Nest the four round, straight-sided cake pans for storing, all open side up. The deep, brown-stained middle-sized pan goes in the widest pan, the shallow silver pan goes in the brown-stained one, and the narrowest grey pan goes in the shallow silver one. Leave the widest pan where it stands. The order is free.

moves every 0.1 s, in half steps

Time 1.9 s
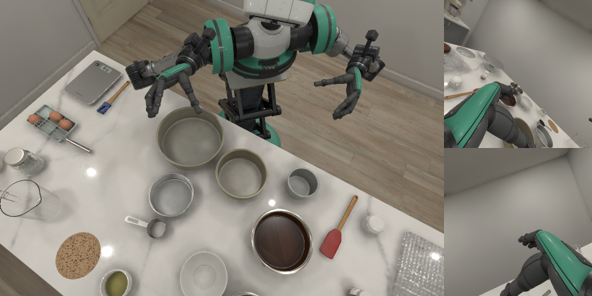C564 R474631339520529406415457469096t515488623i521606624m504606625r487607622l472604602e426686415 L584653367408522467467506594096t515512623i521394624m504394625r487393622l472396602e666705447

hold
R500496500 L500496500
R499486503e503494497 L499486503e497490499
R500474504e506486493 L499472503e494480502
R500460504e507474495 L500460504e492466506
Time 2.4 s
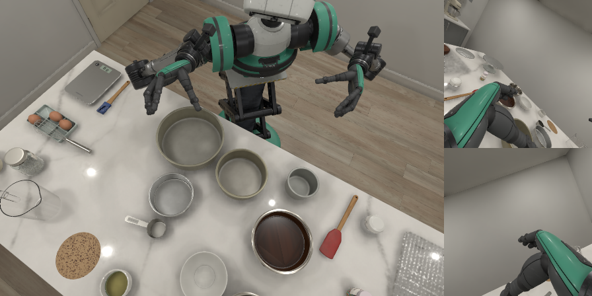C564 R473627340520529406415457469096t515488623i521606624m504606625r487607622l472604602e427685414 L584649368408521467467506594096t515512623i521394624m504394625r487393622l472396602e665703447

R502454504e504462498 L500454504e492460506
R501446502498500501500e502452499 L501448502e492454501
R501444502e502448499 L500446500e493452499
R500448500e502452499 L499448498500500500500e494454501
R502454499e504458498 L499454498e493456505
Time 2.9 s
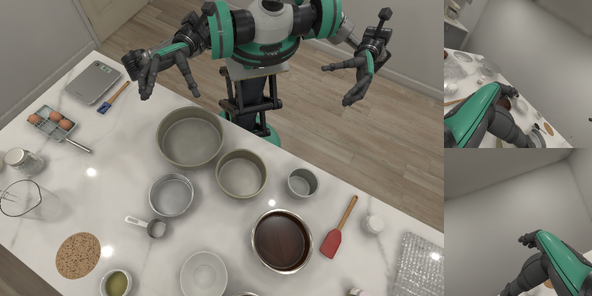C564 R473614340520528406415457469096t515488623i521606624m504606625r487607622l472604602e427672414 L584635368408522467467506594096t515512623i521394624m504394625r487393622l472396602e663691447

R502456499e506462498 L500456500e494458507
R500456500e507462495 L500456500e494458507
R500456500e507464495 L500456500e495456504
R501458497e508468494 L500458500e496458506
R501458497e509470492 L500458500e496460506
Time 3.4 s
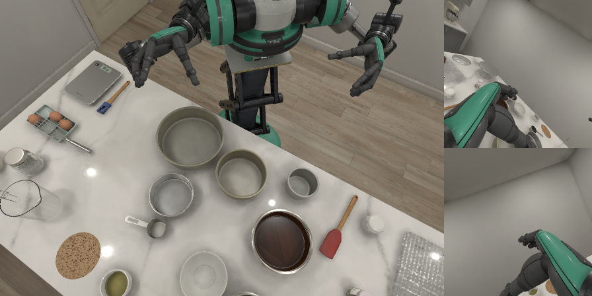C564 R473602340520528406415457469096t515488623i521606624m504606625r487607622l472604602e429663413 L584624368408522467467506594096t515512623i521394624m504394625r487393622l472396602e662680448

R502456499e511470491 L501458497e495458504
R500456500e512470488 L501458497e495458504
R500458500e514474487 L500460500e495460504
R502460499e516476487 L500458500e494460502
R502458499e518476486 L500458500e494460502
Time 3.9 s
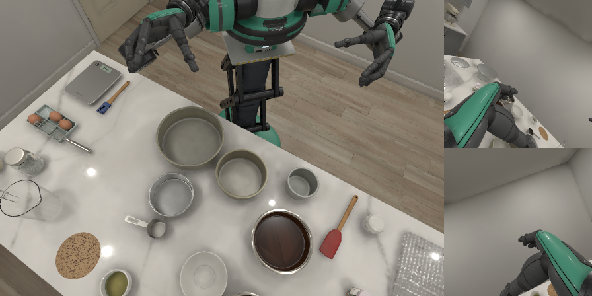C564 R473591340520528406415457469096t515488623i521606624m504606625r487607622l472604602e432655410 L584613368408522467467506594096t515512623i521394624m504394625r487393622l472396602e660669449

R501456497e521476482 L501456497e496456502
R501458497e524480481 L501458497e496460502
R502462499e528486479 L500462500e494464502
R502470499e531494482 L500470500e495468509
R500482500e534506483 L500482500e497478508
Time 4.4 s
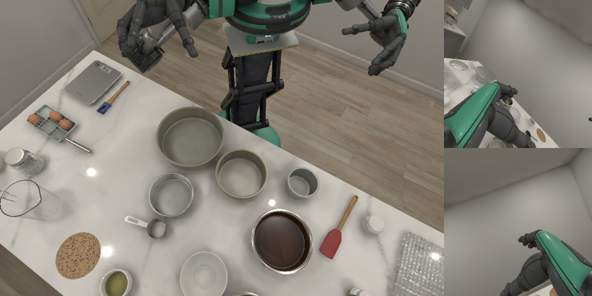C564 R474582339520528406415457469096t515488623i521606624m504606625r487607622l472604602e439651405 L584604367408521467467506594096t515512623i521394624m504394625r487393622l472396602e659659450

R500492500e530512483 Le497492503
Re517512488
hold
R497496499500500500500
hold
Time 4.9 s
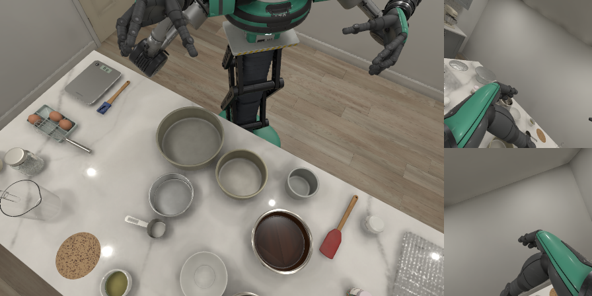C564 R473582339520529406415457469096t515488623i521606624m504606625r487607622l472604602e443653403 L584604367408522467467506594096t515512623i521394624m504394625r487393622l472396602e659658450

R501498502t500503501i500497501m500497500r500497500l500498501
R503502503t500508501i500492501m500491500r500491500l500494503
R503504501t500512501i500489501m500488500r500488500l500492504
Rt500512500i500488500m500488500r500488500
R500500500t500511500i500489500m500488500r500488500l501495502
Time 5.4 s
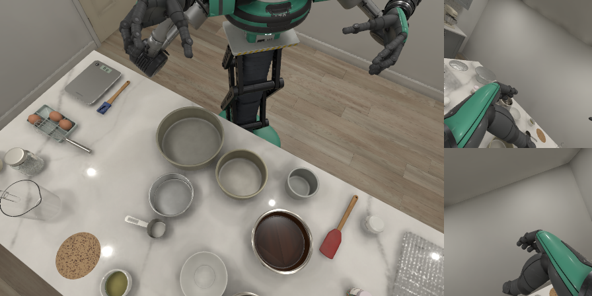C564 R474582339520529406415457469076t515501624i521592625m504593625r488593622l472596606e443653404 L584604367408522467467506594096t515512623i521394624m504394625r487393622l472396602e659658450

Rt500512500i500489500m500488500r500488500l501493503
Rt500507500i500489500m500488500r500489500l500488503
Rt500505500i500496500m500495500r500495500
Rt500504500i500496500m500496500r500497500
Rt500504500l500497500
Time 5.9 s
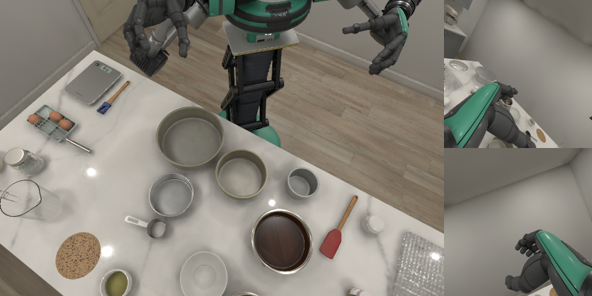C564 R474583339520529406415457469055t515511624i521581626m504581625r488581622l472584610e443653404 L584604367408522467467506594096t515512623i521394624m504394625r487393622l472396602e659658450

R500496500t500504500i500497500
Rt501515498i500491499m500495499r500499500
R501498502t500503500i500498500m500499500
Rt500497500i500502500m500501500
hold
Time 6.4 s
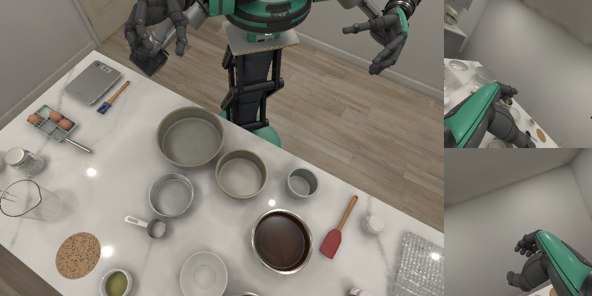C564 R474582340520529406415457469046t515517624i521577625m504578625r488580622l472582610e443653403 L584604367408522467467506594096t515512623i521394624m504394625r487393622l472396602e659658450

R501500497
R504514489505500502500t500499500
R515550470512500508500e514524503
R534600446524500516500e529550507
R555652431534498524500e543572514
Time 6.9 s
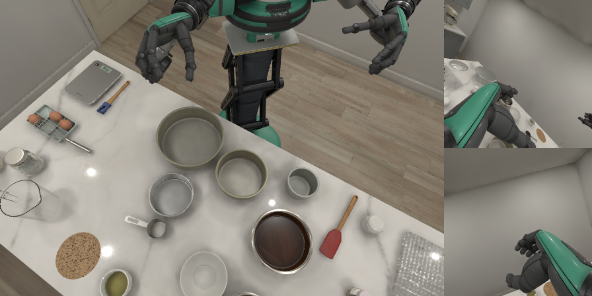C564 R477593334518538409418455465049t515514624i521579625m504579625r488580622l472582610e446658404 L584603368408522467467506594096t515512623i521394624m504394625r487393622l472396602e659658450

R575700431543496534500e552586530
R593742449550490541500e563600549
R610762483553486547500e570602568
R621766524551480548500e575598588
R626748561547476547500e574586601
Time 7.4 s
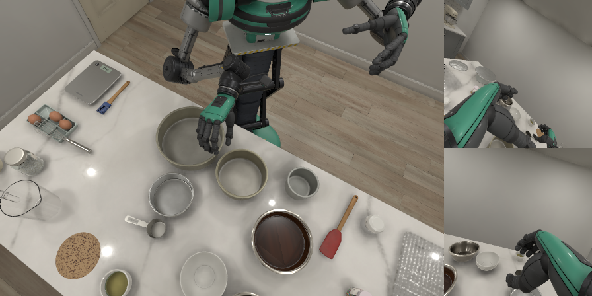C564 R504662328502579439444450434049t515515624i521579625m504579625r488580622l472582610e462682418 L584604367408522467467506594096t515512623i521394624m504394625r487393622l472396602e659658450

R623714589540472544500e571568604
R613670602534472538500e563550601
R593626595527476528500e552532586
R569582575519482518500e538518564
R539544546511488510500e521508539
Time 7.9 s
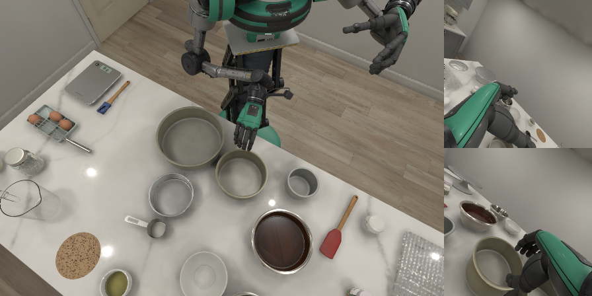C564 R528698351488590458473457414049t515515624i521579625m504579625r488580622l472582610e476694442 L584603368408521467467506594096t515512623i521394624m504394625r487393622l472396602e659658450

R515518520e508504518
hold
hold
hold
hold
hold
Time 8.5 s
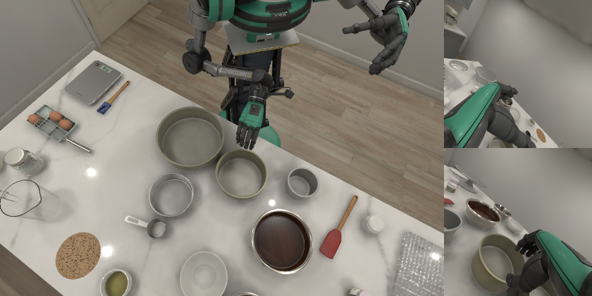C564 R529700352488591459475458413049t515515624i521579625m504579625r488580622l472582610e477695444 L584603367408522467467506594096t515512623i521394624m504394625r487393622l472396602e659658450

R501518497t500505500i500495500m500495500r500495500l500497500
R503542497
R504566494t500505500i500495500m500495500r500495500l500497500
R503574492t500504500i500495500m500495500r500495500l500497500
R501570493t500503500i500495500m500495500r500495500l500497500
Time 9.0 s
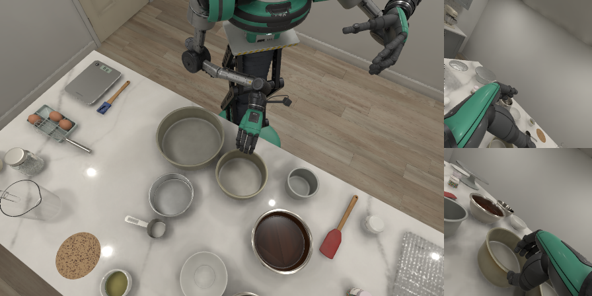C564 R529709351488591459475458413039t515519624i521574625m504574625r488575622l472579610e477695446 L584603367408522467467506594096t515512623i521394624m504394625r487393622l472396602e659658450

R499558494t500503500i500495500m500495500r500495500l500497500
R499542494t500503500i500495500m500495500r500495500l500496500
R499532494t500504500i500495500m500495500r500495500
R498518496t500504500i500495500m500495500r500495500l500496500e493498494
Rt500504500i500495500m500495500r500495500l500496500
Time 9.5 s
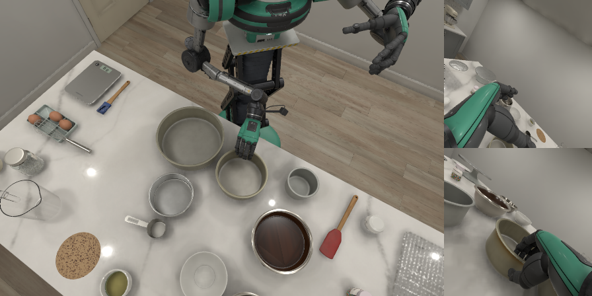C564 R529722349488591459475458413026t515524624i521566625m504566625r488566622l472573610e476694447 L584603367408522467467506594096t515512623i521394624m504394625r487393622l472396602e659658450

Rt499504500i500495500m500495500r500495500l500496500
Rt499504500i500495500m500495500r500495500l500495500
Rt500504500i500494500m500495500r500495500l500494500
Rt500504500i500494500m500495500r500495500l501494500
Rt500504500i500494500m500495500r500494500l501499499
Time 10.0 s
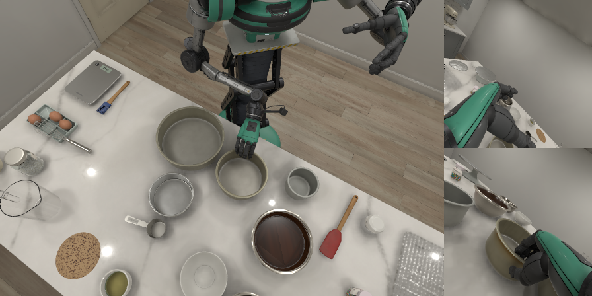C564 R529722349488591459475458413012t515530624i521558626m504558625r488559622l472566610e476694446 L584603367408522467467506594096t515512623i521394624m504394625r487393622l472396602e659658450

Rt500504500i500494500m500495500r500494500
Rt500505500m500495500r500495500
Rt500505500r500499499
Rt501508497i499492497m500499499r500498499
Rt503524490i498484493m500496497r500496498
